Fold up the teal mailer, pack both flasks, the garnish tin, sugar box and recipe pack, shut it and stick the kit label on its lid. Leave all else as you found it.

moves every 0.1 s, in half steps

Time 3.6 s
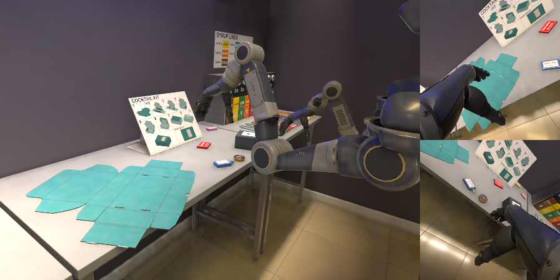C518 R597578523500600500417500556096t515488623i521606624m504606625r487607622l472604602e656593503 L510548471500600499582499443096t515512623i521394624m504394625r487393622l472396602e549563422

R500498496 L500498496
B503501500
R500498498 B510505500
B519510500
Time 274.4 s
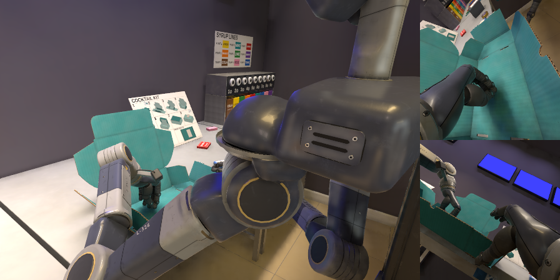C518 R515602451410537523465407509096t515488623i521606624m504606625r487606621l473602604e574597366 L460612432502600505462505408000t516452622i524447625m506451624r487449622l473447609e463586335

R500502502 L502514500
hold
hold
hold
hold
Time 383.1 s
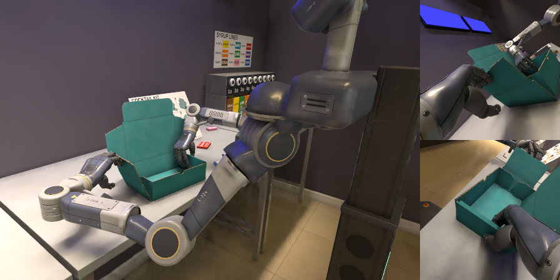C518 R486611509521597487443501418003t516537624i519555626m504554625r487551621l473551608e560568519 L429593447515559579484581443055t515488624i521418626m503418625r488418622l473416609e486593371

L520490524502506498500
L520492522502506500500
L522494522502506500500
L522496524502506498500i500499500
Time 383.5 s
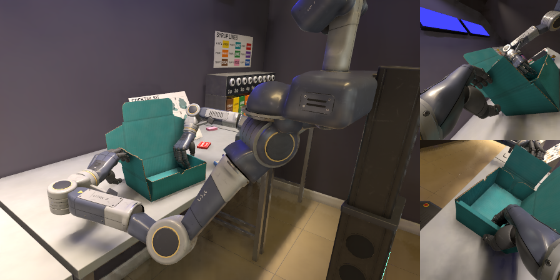C518 R486611509521597487443501418003t516537624i519555626m504554625r487551621l473551608e560568519 L433592451519557580482582445055t515488624i521418626m503418625r488418622l473416609e486594372

L522496524500508498500
L522496524500508500500
L520498524500508502500e496502518
L519502526500510502500
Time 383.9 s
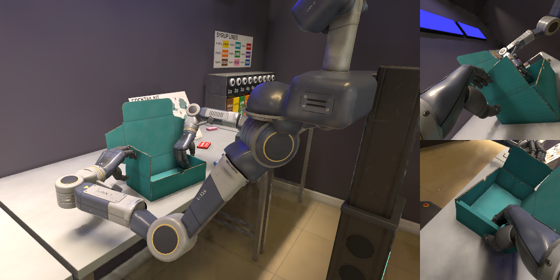C518 R486611509521597487443501418003t516537624i519555626m504554625r487551621l473551608e560569519 L437591457524557578478582447055t515488624i521418625m503418625r488418622l473416609e486594375

Rt497533484r501497499 L519504526498512502500
L519506526496514502500
L517510526496518502500
L516512524496520502500i500497500
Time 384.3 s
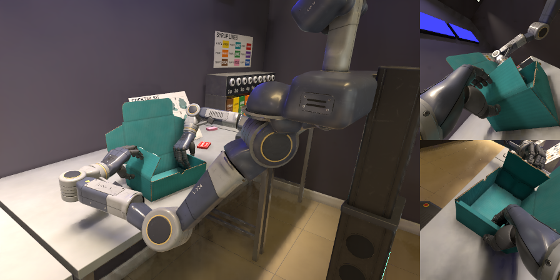C518 R486611509521597487443501418003t515537624i519555626m504554625r488551621l473551608e560569519 L441593462533559574471580448055t515488624i521419625m503418625r488418622l473416609e482592379

L510510519496520502500
L506508517496522504500
L502508514494522503500
L502508514493520505500
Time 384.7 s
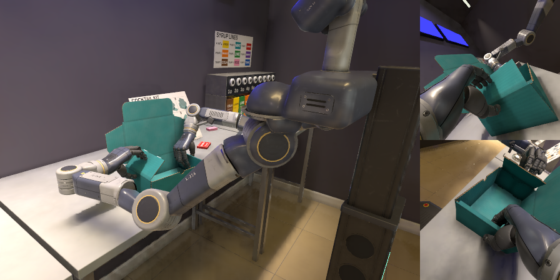C518 R486611509521597487443501418003t515537624i519555626m504554625r488551621l473551608e560569519 L442595465543562566462578451056t515488624i520417625m503418625r488418622l473416609e476585385

Ri500476488 L505508511489514509500i501499500
L507506509485508510500
L507506509483504512500t500501500
L507506509482504514500m501500500
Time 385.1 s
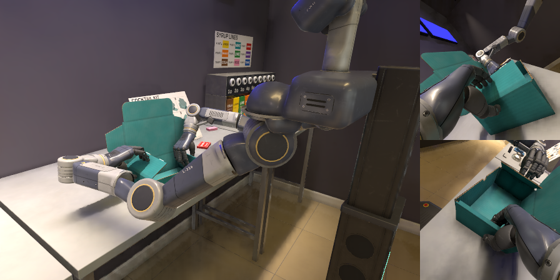C518 R485611509521597487443501418003t516536624i521555626m504554625r488551621l473551608e560569519 L443596466541572556453569446057t515489624i521416625m504418625r488418622l473416609e472580387

L507508507482502514500i500501500
L507508507482502514500t501500500
L507508507485502512500
L506506505489502509500i500501500
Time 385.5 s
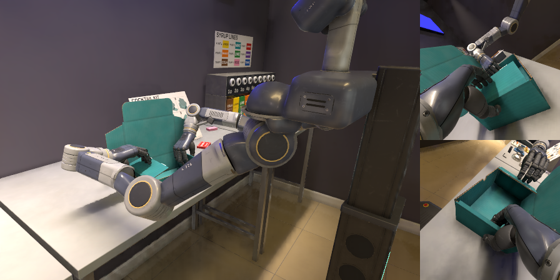C518 R485611509521597487442501418003t516536624i521555626m504554625r488551621l473551608e560569519 L444597467535582546446558439057t515489624i521417625m504418625r488418622l473416609e471579387

L504504502
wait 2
Lt501499500
hold
Lm500499501
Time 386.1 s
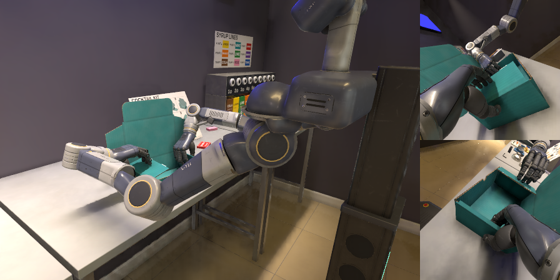C518 R485611509521597487442501418003t516536624i521555626m504554625r488551621l473551608e560569519 L444597467534582545445557438057t515489624i521417625m504418625r488418622l473416609e471578386

L502502502498500500500
L504504502493500505500t500499501
L508506505489500509500
L508506505487500511500
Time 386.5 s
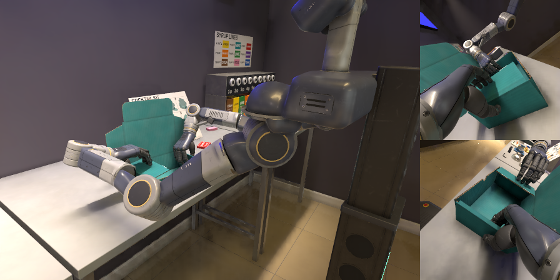C518 R485611509521597487442501418003t516536624i521555626m504554625r488551621l473551608e560569519 L444598467531585542443552436057t515489625i521418625m504417626r488418622l473416609e471578386

L508506505487500511500t501498500
L505510507487500511500i500502500m500501500r500505500l500505500
L505514507487500511500t501494499i500504500m500503499
L506518505489500511500l500504500
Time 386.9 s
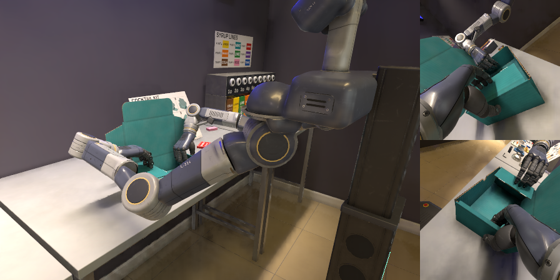C518 R485611509521597487442501418003t515536624i521555626m504554625r488551621l473551608e560569519 L445600468524591533440541431056t515489625i521419625m504418625r488421622l472420609e470577385

L504520504491500507500t500493500i500504500m500503500r500503500l500503500
L504524504l500502500
Rt496532484 L502522504t501496500i500502500m500502500
L504516502t501497500i499500500
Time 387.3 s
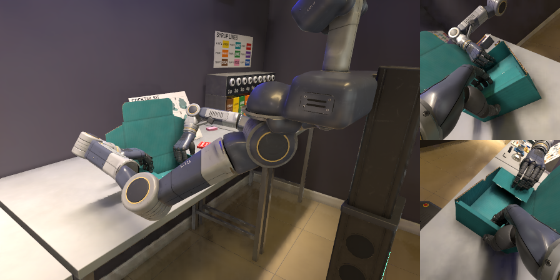C518 R485611509521597487442501418003t515536624i521555626m504554625r488551621l473551608e560569519 L445603468521593529438536430052t514487625i521422625m504420625r488424622l472422609e470577385

L504510502t501499500i500499500m500499500
hold
Lt501500500i500499500
L502506504t501498500
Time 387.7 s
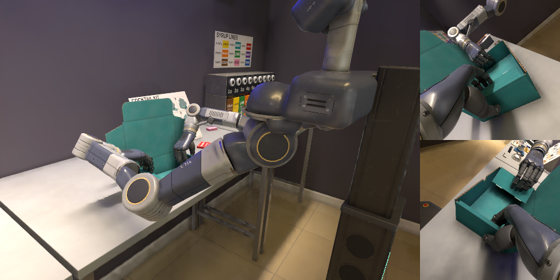C518 R485611509521597487442501418003t515536624i521555626m504554625r488551621l473551608e560569519 L445604468521593529438536430054t514489624i521421625m504419625r488424622l472422609e470577385

L500508504493502505500t501493500i500502500m500501500
L498512502489504511500
L498512502484504514500t501492500i500504500m500503500l500502500
L500512502484500516500i500506500m500504500r500501500l500503500
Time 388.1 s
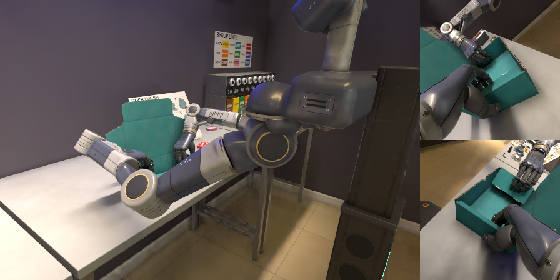C518 R485611509521597487442501418003t515536624i521555626m504554625r488551621l473551608e560569519 L444605467515596522435527429048t516484625i521422625m504421625r488424622l472423609e469575386

L500510500484498516500t500495500i500506500m500505500r500502500l500503500
L498510498482498516500t499494499i500505500m500504500r500501500l500503500
L496508498482498514500t500494499i500504500m500504500l500503500
L496506498484498514500t500495499i500505500m500504500r500501500l500504500
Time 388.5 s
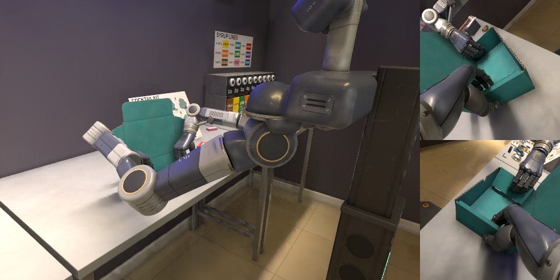C518 R485611509521597487442501418003t515537624i521555626m504554625r488551621l473551608e560569519 L444607467504599510433510426038t515479624i521427625m504426625r488425622l472427609e468573386

Rt496532485i498475487r500497499 L496504498486498515500t500496500m500504500l500504500
L496504498487498513500t500496500i500504500l500503500
L496504498487496511500t500496499i500504499m500503499l500503500
L496504498489498509500t500496499i500504499m500503499r500501500l500503500
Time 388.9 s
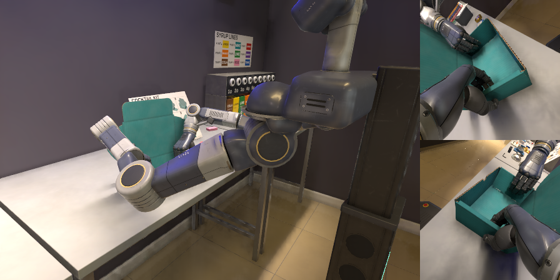C518 R485611509521597486442501418003t515536624i522555626m504554625r487551621l473551608e560569519 L443608466494600500434496425029t516474624i521430625m504429625r488426622l472431609e467570386

L494506495496504498500i500504500m500503500
L502498500502500498500t500498500i500503500
Li500503499m500502500l500501500
Lt500497500i499504499m500503500r500501500l500502500
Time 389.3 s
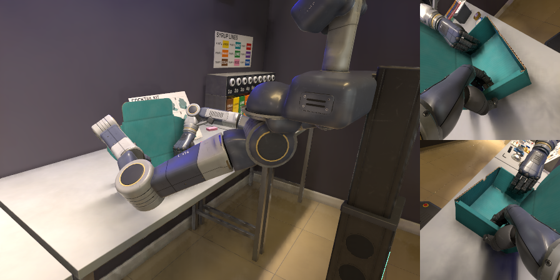C518 R485611509521597487442501418003t515536624i522555626m504554625r487551621l473551608e560569519 L443608466494600499434495425026t515472623i521432625m504431625r488427622l472433609e467570386

Lt500495499i499505499
Lt501493499m500504499
Lt501492498i500506499m500504499r500501500l500502500
Lt501491498i500506499m500504499
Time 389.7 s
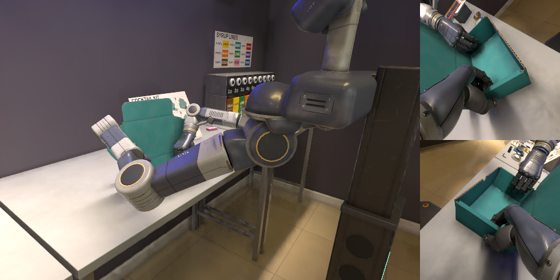C518 R485611509521597487442501418003t515536624i522555626m504554625r487551621l473551608e560569519 L443608466494600499435495425022t515470623i521434625m504433625r488428622l472435609e467570386

Lt501490498i500506499m500504499r500502500
L502500502t501489497i500506499m500504499
Lt501487496i500507498m500504499r500502500l501501500
Lt501486496i500508498m500505499r500502500l501502500
Lt501485496
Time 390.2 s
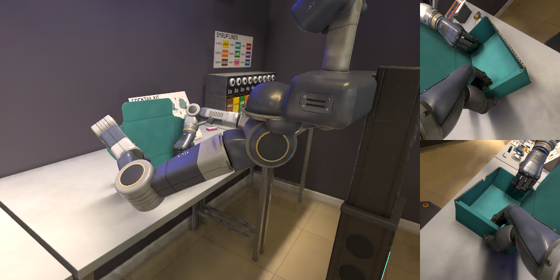C518 R485611509521597487442501418003t515536624i522555626m504554625r487551621l473551608e560569519 L442608466494600499435495425018t516469623i521437625m504436625r488431621l473438609e467570386

Lt501484495i500509498r500502499
Lt501482494i499509497m500505498r500502499l500501500
Lt501480493i499510497m500506498
Lt502479493i499511497l500501500
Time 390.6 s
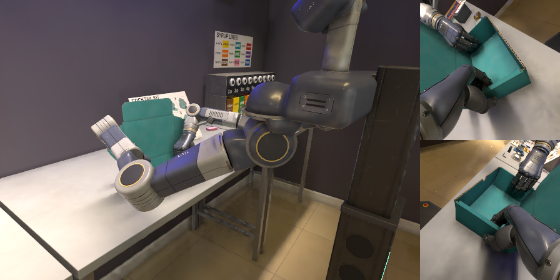C518 R485611509521597487442501418003t515536624i522555626m504554625r487551621l473551608e560569519 L442608465494600499434495425016t515468623i521438625m504436625r488433621l473439609e467570386

Lt502478492m500506498l500501500
hold
Lt502476491i500511496m501506498r500501500
hold
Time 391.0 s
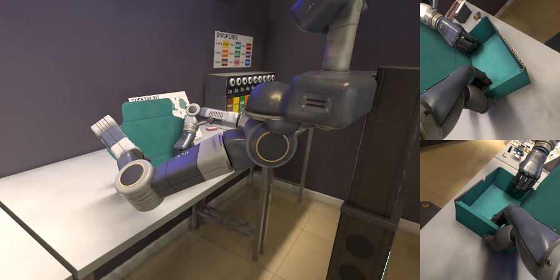C518 R485611509521597487442501418003t515536624i522555626m504554625r487551621l473551608e560569519 L442608465494600499435495425015t515468623i521439625m504437625r488434621l473439609e467570386

Lt503475490i500512496m500507498
Rm501496499 Lt503474489i499512496r500501500
Lt503473489
Lt503473488i499512495r500502500
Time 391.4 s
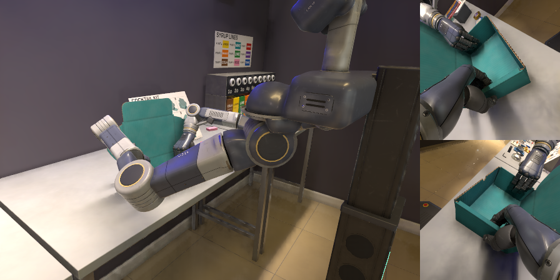C518 R485611509521597487442501418003t515536624i522555626m505554626r487551621l473551608e560569519 L442608465494600499435495425012t516466623i521440625m504439625r488435621l473440609e467570386

Lt503472487m501506497l500501500
Lt503472487i500513495r500502500
Lt503472487r500502500
Lt503470486i499514495m500507498r500502500l500503499
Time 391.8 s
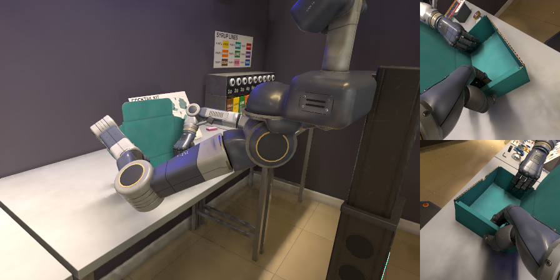C518 R485611509521597487442501418003t515536624i522555625m505553626r487551621l473551608e560569519 L442608465493600499435495424006t516463622i522443624m504441623r488438621l473440609e467570385

Lr500502500
Lm500506498r500502500l500502500
Lt503471486r500502500
L505498507m500505498r500502500
L505500507500502498500r500502500l501502499
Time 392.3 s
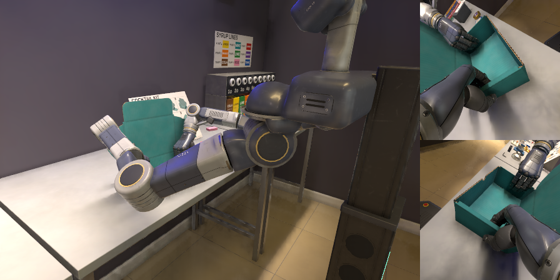C518 R485611509521597487442501418003t515536624i522555625m505553626r487551621l473551608e560568519 L442608465494600499434495425004t516462622i521444624m504442624r488440621l472441609e467570385

L503500506500502496500
L502500504500504496500r500502499
L502502502500504496500
L502502502498504496500i499513495l500501500
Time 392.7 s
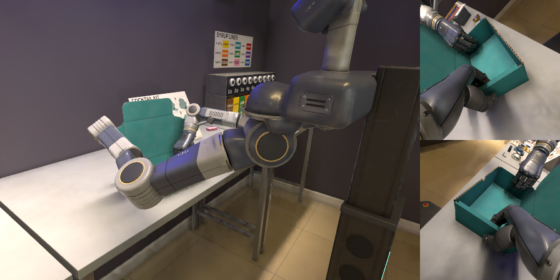C518 R485611509521597487442501418003t515536624i522555625m505553626r487551621l473551608e560568519 L442608465497600499432497427004t516462622i521443624m504442624r488441620l473442609e466569387

L500504502t502472486
L500504502500502498500r500501500
L500504502500502498500
hold
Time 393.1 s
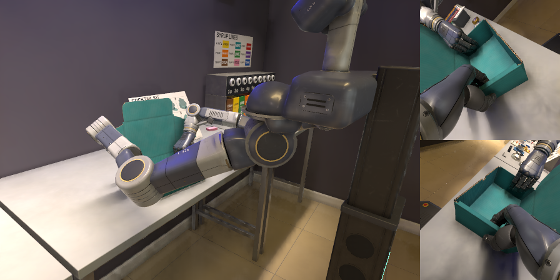C518 R485611509521597487442501418003t515536624i522555625m505553626r487551621l473551608e560568519 L442608465498600498431498428004t516461622i520443625m504442624r488441620l472442609e466568388

hold
hold
hold
hold
hold
hold
hold
Rt497532485 Lt501473487r500502499l501502500
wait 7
L500500500500500500500
Lm501505498l500502499
hold
hold
L502500500500500500500
hold
hold
hold
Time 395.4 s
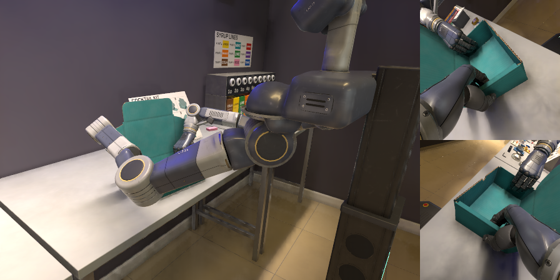C518 R485611509521597487442501418003t515536624i522555625m505553626r487551621l473551608e560568519 L441608465498600499430498429004t516461622i520442625m504442624r488441620l472442609e466568388

L502502502500498500500t500479490i500512495
L502504502t500492497i500505499m500502500r500501500l500501500
L500504502498498500500t500501500i500499500m500499500r500499500l500499500
Rt498532485i498475486m500496498 Lt500502500i500498500m500498500r500498500l500498500
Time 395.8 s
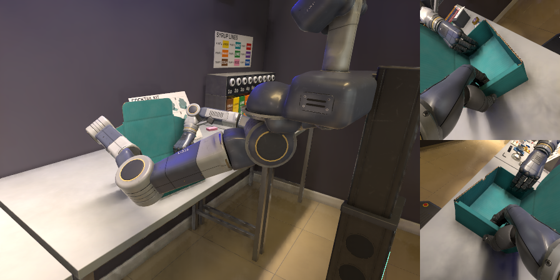C518 R485611509521597487442501418003t515536624i521555625m505553626r487551621l473551608e560568519 L442608465498600498431497428007t516463623i520442625m504441624r488441620l472442609e466568388

Lt500502500i500496500m500496500r500496500l500497500
L500504500t500503500i500496500m500496500r500495500l500495500
Lt499512501i500489500m500490500r500490501l500491500
Lt499512502m500491501l500490500
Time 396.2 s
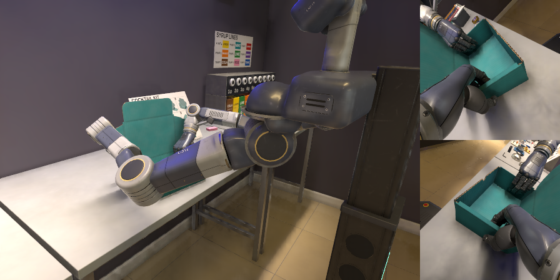C518 R485611509521597487442501418003t515536624i520554625m505553625r487551621l473551608e560568519 L441609465498600498431497428023t515471623i520433625m504433624r488432621l472434609e466568389

Li501493500r500494501l500490500
Lt500504501l500494500
hold
Lt500501500
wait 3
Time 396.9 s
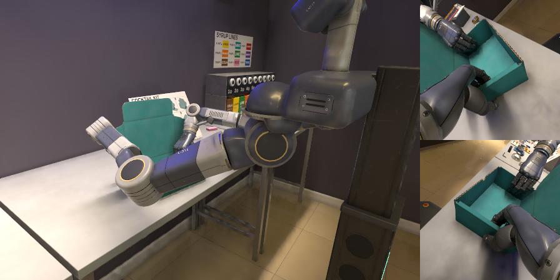C518 R485611509521597487442501418003t515536624i520554625m505553625r487551621l473551608e560568519 L441609465498600498431497428033t515477624i521429625m504429625r488429622l473426609e466568388

hold
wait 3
R504508496t499517494i500487494m500498499r500499499 L500478502
R504504498t500501500i500499500m500499500r500499500 L500454500
Rt500498500i500501500m500501500r500501500l500502500 L501428492502498500500
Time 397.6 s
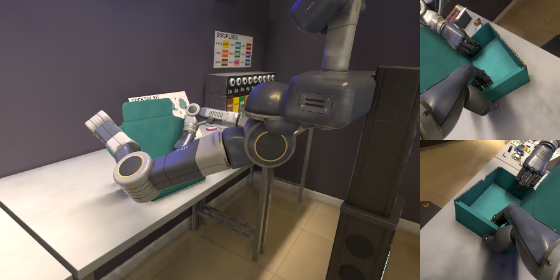C518 R485611509521597487442501418006t516534625i520556626m505554626r487551621l473551608e560569519 L441602465498600498431497428033t515477624i521429625m504429625r488429622l473426609e465566389

R504500496t500497500i499502500m500503500r500503500l500503500 L501414476502494500500t500499500i500499500l500501500
R509482495502500502500t499497500i500503500m500504500r500504500l500505500 L499420452502490498500i500501500
R513458495505504507500t500501500i500500499m500501500r500501500l500501500 L500436428502486498500m500501500r500501500
R518434500509510513500t500494500i500508500m500509500r500508500l499508500 L499444413504482496500t500496499i500501500l500501500
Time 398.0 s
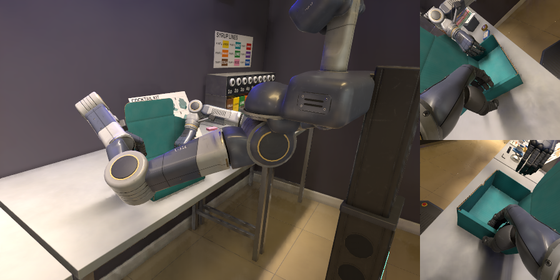C518 R486605509518598489441502420011t515532625i520557625m505557626r487554621l472555608e562569520 L440586453499600500438499422032t515476624i521429625m504429625r488429622l473427609e464562379

R525422507510516515500t500498500i500505500m500505500r500509500l499508501 L500450409504482496500t500499500i500501501l500501500
R533440526509524511500t500490500i501512501m500512500r500514500l500513501 L508458408504480496500t500497500i500500501r500501500
R539464544507528509500t500499500i501503500m500503500r500506500l501507500 L516468409504478498500t501493499i500503500m500502500
R542478555505530507500t500492500i501509500m499510500r500511500l501511500e558512524 L524480408502476498500t500501500i500501500m500501500e539516416
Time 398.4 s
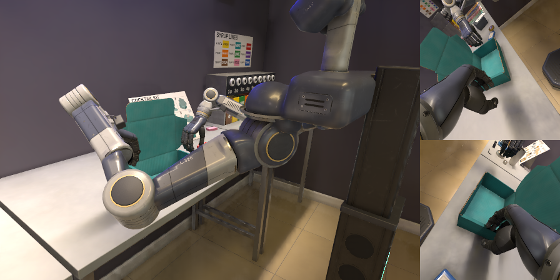C518 R493593516507600494427501432027t515525625i521567626m505567626r487567621l472568609e574572526 L442578433500600504451504413025t516471624i521431626m504431625r488430621l473428609e469564361

R542482555503532506500t500499500i500502500m499502500r500503500l500505500 L530490409502474498500e550506405
R542484555503532506500t500491500i500509500m500509500r500510500l500511500 L536494407502474496500
R540484559506532505500t500498500i500502500m500501500r500501500l500503500 L538494406502474496500
R529494569506532503500t500491500i500509500m500509500r500509500l500509500 L536494407504474498500
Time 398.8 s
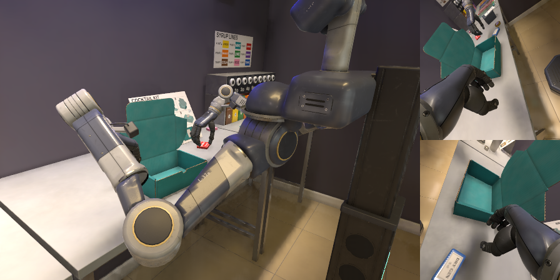C518 R501590529502600496412500452040t515519625i521574626m504574626r487575621l472577609e586575529 L450576412501600506470506405029t515475624i521431626m504431625r488430621l473428609e483568342

R516506580504532502500t500498500i500502500m500502500r500501500l500501500 L534494411502476498500
R507516587502532502500t500491500i500509500m500509500r500509500l500509500 L530496427502480498500
R500520591502532502500t500498500i500501500m500501500r500502500l500502500 L522496448500486498500
R500520595502532502500t500491499i500509499m500509499r500509500l500508499 L511498473500492498500
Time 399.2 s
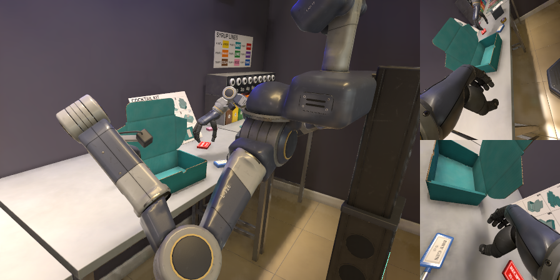C518 R501594548500600497403499475054t515512625i521581626m504581626r487582622l472584610e590575530 L455576398501600508483508402029t515475624i521431626m504431625r488430621l473428609e496572332

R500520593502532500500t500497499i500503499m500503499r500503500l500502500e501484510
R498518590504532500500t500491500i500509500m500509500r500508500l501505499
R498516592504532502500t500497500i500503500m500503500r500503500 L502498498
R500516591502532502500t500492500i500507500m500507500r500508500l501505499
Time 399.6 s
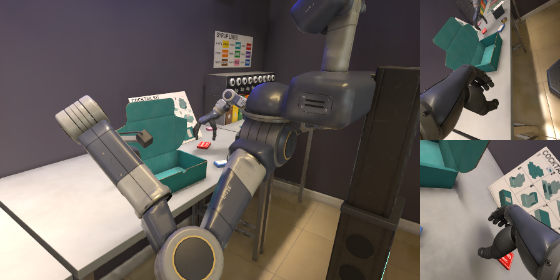C518 R501598569499600498400499499069t515505624i521589625m504589625r487589622l473590609e589572532 L455576397501600508484508402029t515475624i521431626m504431625r488430621l473428609e497573331

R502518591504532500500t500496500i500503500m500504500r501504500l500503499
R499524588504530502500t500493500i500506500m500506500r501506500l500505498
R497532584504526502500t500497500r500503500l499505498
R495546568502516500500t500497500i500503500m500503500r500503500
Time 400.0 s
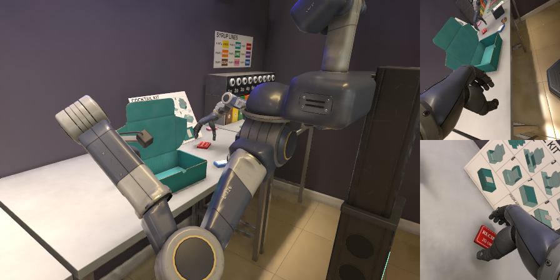C518 R500604588498600499402498520082t515498624i521595625m504595625r488596622l472596606e584566533 L455576397501600508484508402029t515475624i521431626m504431625r488430621l473428609e497572331

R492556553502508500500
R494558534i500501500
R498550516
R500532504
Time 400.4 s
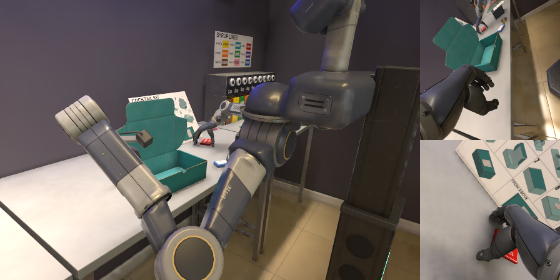C518 R499616595498600500402498522085t515497624i521596625m504596625r488597622l472597606e574561531 L455576397501600508484508402029t515475624i521431626m504431625r488430621l473428609e497572331

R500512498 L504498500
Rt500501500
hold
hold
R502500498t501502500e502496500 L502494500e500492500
